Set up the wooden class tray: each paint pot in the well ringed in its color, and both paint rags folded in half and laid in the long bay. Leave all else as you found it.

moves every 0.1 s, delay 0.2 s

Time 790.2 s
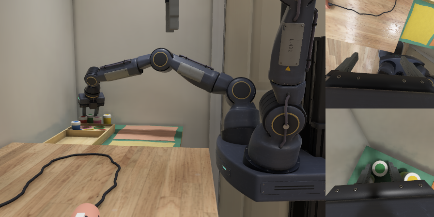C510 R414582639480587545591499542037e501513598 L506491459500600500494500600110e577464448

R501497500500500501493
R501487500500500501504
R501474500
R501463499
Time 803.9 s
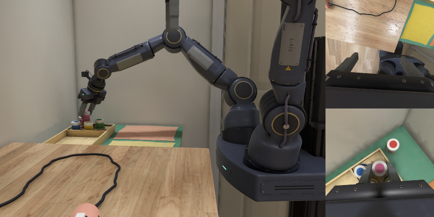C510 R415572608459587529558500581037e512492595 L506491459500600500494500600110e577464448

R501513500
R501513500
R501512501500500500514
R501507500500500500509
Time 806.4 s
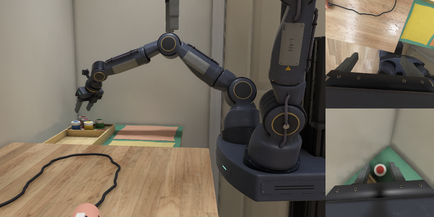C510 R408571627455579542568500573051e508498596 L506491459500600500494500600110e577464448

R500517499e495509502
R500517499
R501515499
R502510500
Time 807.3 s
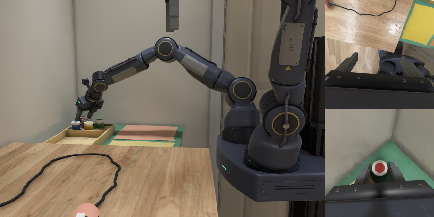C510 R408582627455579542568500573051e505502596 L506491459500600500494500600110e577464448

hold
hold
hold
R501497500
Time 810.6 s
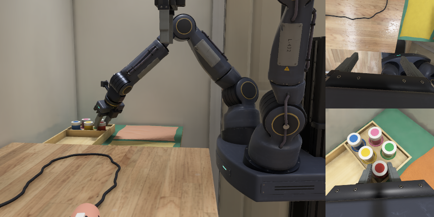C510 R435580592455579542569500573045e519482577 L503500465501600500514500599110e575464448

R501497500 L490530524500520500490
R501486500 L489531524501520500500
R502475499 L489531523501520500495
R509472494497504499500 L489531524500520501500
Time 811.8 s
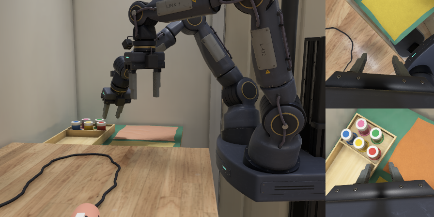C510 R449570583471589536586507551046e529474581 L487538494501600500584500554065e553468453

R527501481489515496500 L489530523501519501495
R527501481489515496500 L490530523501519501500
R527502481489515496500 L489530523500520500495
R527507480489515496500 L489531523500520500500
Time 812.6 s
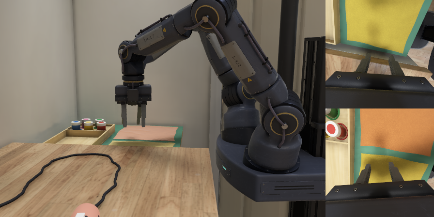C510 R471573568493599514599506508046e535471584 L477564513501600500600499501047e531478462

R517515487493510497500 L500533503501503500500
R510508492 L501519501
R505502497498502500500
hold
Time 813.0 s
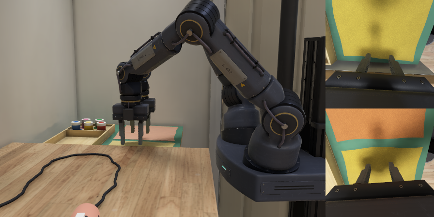C510 R479581561500600502600500490046e534471585 L475580517501600500599499489047e523485466

L501499499
hold
hold
L501499499
L501498499
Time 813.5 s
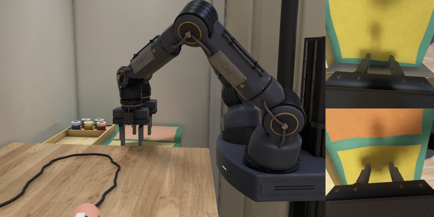C510 R480581560500600500599500488046e534471586 L475582517500600501599500489047e522485466

hold
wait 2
R500507500 L501506500
R500514500 L501513500
R500518501500499500500 L502518500
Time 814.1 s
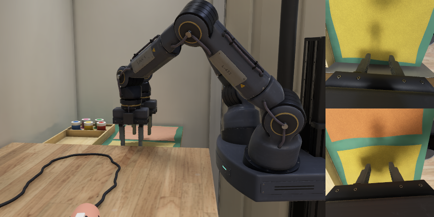C510 R480581560500600500599500488046e534471586 L475581517500600500599500489047e522485466

R499517501 L501518501500499500500
R500517501500499500500 L502518501
R500515500500500500460 L501516501500499500460
R501510500500500500460 L501510500500500501460
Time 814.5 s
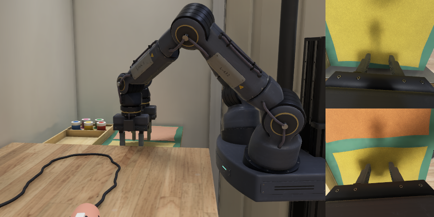C510 R480588561500600500599500489046e530474584 L475588517501600500599500489047e520488467

R501504500500500500460 L501504500500500501460
hold
R501503500500500500490 L500504499500500500490
R501503500500500500490 L501504499500500500490
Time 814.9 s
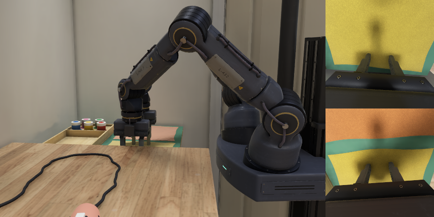C510 R480592561500600500599500490043e528475583 L476591517500600500599500490041e518489468

R501503500500500500490 L501504499500500500494
R502503500500500500490 L500504499500500500495
R502503500500500500490 L502504499500500499490
R502503500500500500490 L504504499500500499490
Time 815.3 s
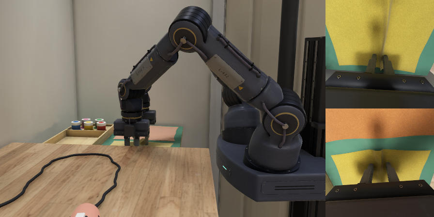C510 R480592561500600500599500490032e528475583 L475591517499600500599501490024e518489468

R501502500500500500490 L502503499500500500490
R501496500500500500490 L502497499500500500495
R501490500500500500490 L502490499500500500490
R501489500 L502489500500500500490
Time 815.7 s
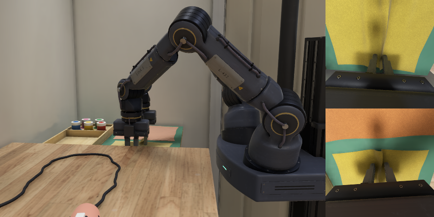C510 R480592560500600500599500490023e528475583 L475591517500600500599500490019e518489468

R502493500500500500486 L502493500500500500483
L501499500
hold
hold
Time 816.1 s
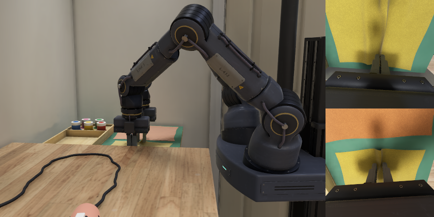C510 R480589561500600500599500490013e530474584 L476589517500600500599500490002e520488467

R501499500500500500540 L501499500
hold
hold
hold
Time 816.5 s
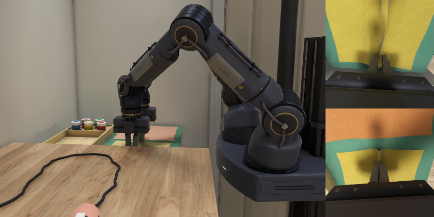C510 R480589561500600500599500490002e530474584 L476589517500600500599500490010e520488467

hold
hold
hold
hold
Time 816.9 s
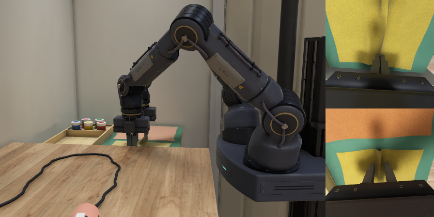C510 R480589561500600500599500490032e530474584 L476589517500600500599500490002e520488468

R501500500
R501506500
R501513500500500500460
R501512499500500500460
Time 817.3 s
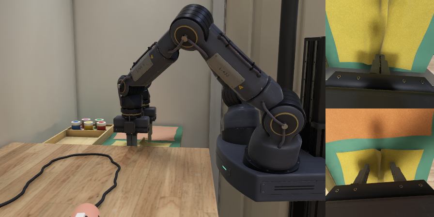C510 R480589561500600500599500490053e530474584 L476589517500600500599500490002e520488468

R501506499500500500460
R501504500500500500490
R501504500500500500490
R502504500500500500490
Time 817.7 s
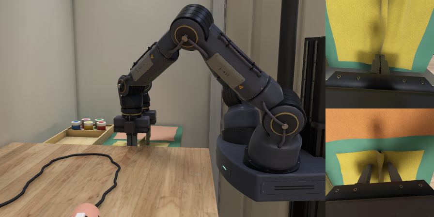C510 R480592560500600500599500490033e528475583 L476589517500600500599500490002e519488468

R502504500500500500492
R502504500500500500492
R502504500500500500492
hold
hold
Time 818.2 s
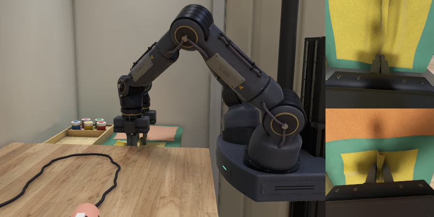C510 R480592560500600500599500490015e528475583 L476589517500600500599500490002e519488468

R501498501
R501490501
R501489500500500500495
R502492499
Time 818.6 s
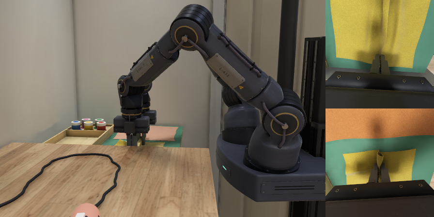C510 R480592561500600500599500490004e528475583 L476589517500600500599500490002e519488468

hold
hold
R500487500 L501487499
R500474500 L501474499
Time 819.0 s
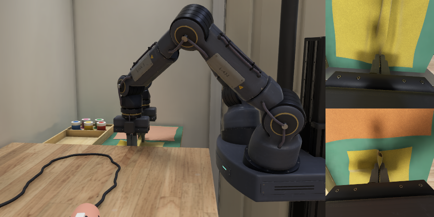C510 R480589561500600500599500490002e530474584 L476589517500600500599500490002e520488467

R501461500 L501461500
R502457500 L501457501
R501454500 L501454500
R500454499 L500454500
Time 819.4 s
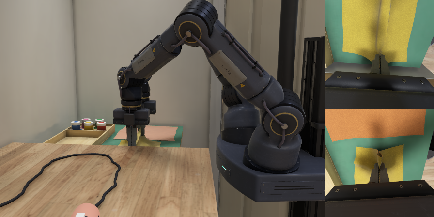C510 R480580561500600500599500490002e535471586 L476580517500600500599500490002e523484466

R498455500 L498455500500500501500
R494457501501500502500 L493456501500500503500
R481462504501500507500 L480461503500500507500
R467470506502500512500 L466470506501500511500
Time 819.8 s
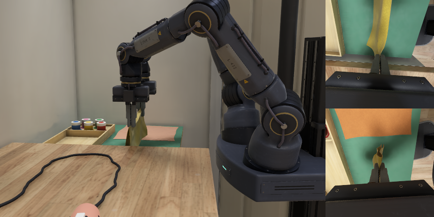C510 R479561561500600500599500490002e544467589 L475562517499600500599501490002e529479465

R454483508502500515500 L454484507502500515500
R447492508502500518500 L447493509502500518500
R444499509502500519500 L444499509502500519500
R444499509502500519500 L444500509502500519500
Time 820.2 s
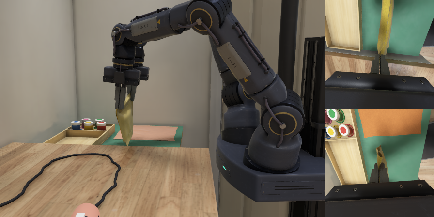C510 R467549563486599502598514490002e545466589 L463549519486599502598514490002e529479467

R444500508502500518500 L444500508502500519500
R444500508502501518500e476512493 L443500508502500518500
R443501507502500518500 L442501508502500518500
R443501507502500517500 L443501507502500517500
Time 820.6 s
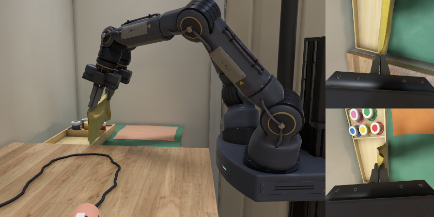C510 R444549566462592504592538491002e538469586 L440549522462592504592538491002e524483473

R443501507502500516500 L443501507502501517500
R446501506502500515500 L446501506502501516500
R455501505501500513500 L455501505502500513500
R467500504501500511500 L467500503502500510500
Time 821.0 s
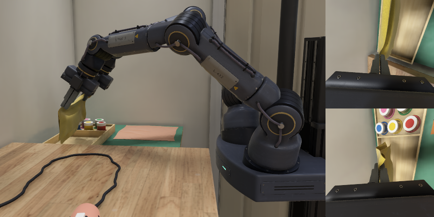C510 R420549569442581506581558491002e527476582 L416549525442581506581558491002e515492479

R482499502 L482499501501500507500
L493499500
R500499500500500501500
R502500500
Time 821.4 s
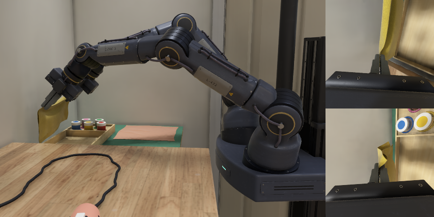C510 R406550570432573507572569492002e520481579 L401550526431572507572569492002e510501484

hold
hold
R501509499 L501510500
R500519499 L501520500
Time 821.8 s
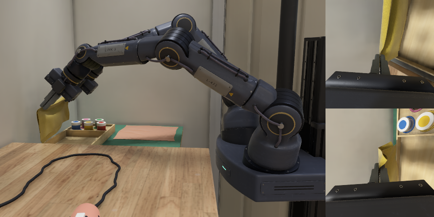C510 R406550570431572507572569492002e520481579 L401550527431572507571570492002e510501484

R500527499 L501527499
R503526500500500500500 L502526498500500499500
R509525499500500498500 L509526499500500497500
R515524498499500496500 L515525498499500495500e498503495
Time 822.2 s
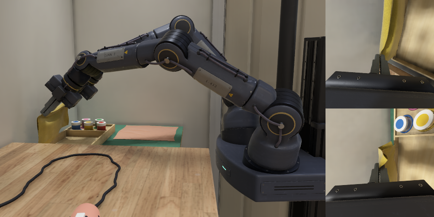C510 R405556570431572507572569492002e518483577 L401557527431572507571570492002e509502484

R519522497499500494500 L520521497499500495500e499499493
R522522497499500493500 L522521497499500494500
R522521497499500493500 L522521498500500493500
R522520498499500493500 L522521497499500493500
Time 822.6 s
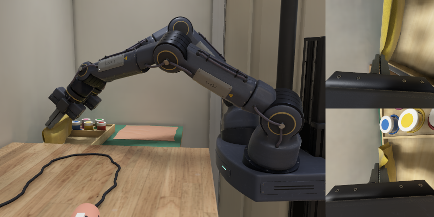C510 R410567570435576507575566492002e517484576 L405567526435576507575565492002e509503482

R522520497500500493500 L522521497499500493500
R522520497500500493500e498502504 L522520497499500493500
R523522496499500493500 L522521497499500493500
R522521498499500493500 L522521497499500493500
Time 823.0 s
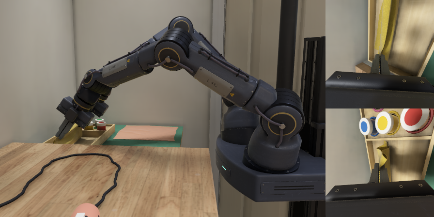C510 R418576569443582506581558491002e517484576 L414576525442581506581558491002e510501481

R520519497499500494500 L521519497499500494500
R518517498499500495515 L518516497500500494515
R512510498499500497514 L511510498500500496514
R505503499500500498500 L505504499
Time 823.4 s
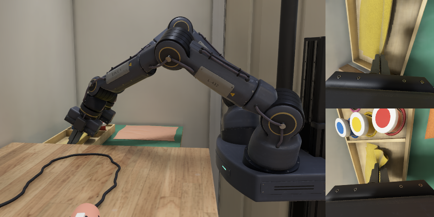C510 R427585568451587505586550491002e517484577 L423585524450587505586550491002e510501479

hold
hold
hold
R502497500500500500503 L502497500500500500503
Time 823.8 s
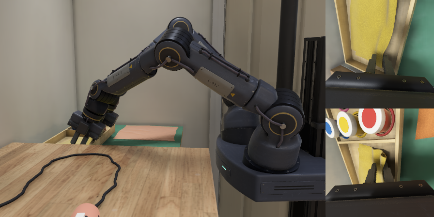C510 R430587567453588505588547491016e516485578 L425588524453588505588547491016e509501479

R505489500 L505489500
R509479499500500500510 L509479499500500500510
R518472497500500497500 L518472498500500498500
R528471496499500494512 L528471497499500494510
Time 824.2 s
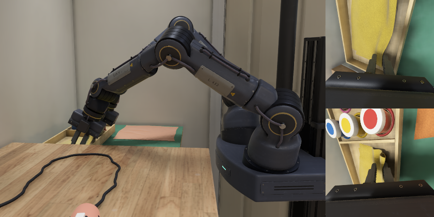C510 R431585568454588505588547491017e517484578 L426585524453588505588547491021e510500479

R540476497498500489500 L540475497498500488500
R549483501498500484504 L549482501498500484505
R550492514498500484500 L550491514498500484500
R544498528499500487500 L544498529499500487500
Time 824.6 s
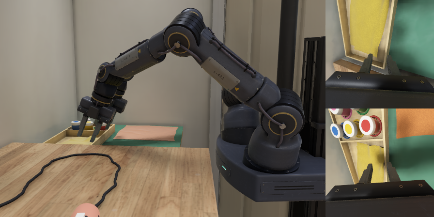C510 R443575567463593504592537490040e526476582 L439575523463593504592537490041e516492475

R537504541499500490500 L537504541499500490500
R530506545499500492500 L530506545499500493500
R527507547499501494500 L527507547499501494500
R527507548500500494504 L527507547499501494503
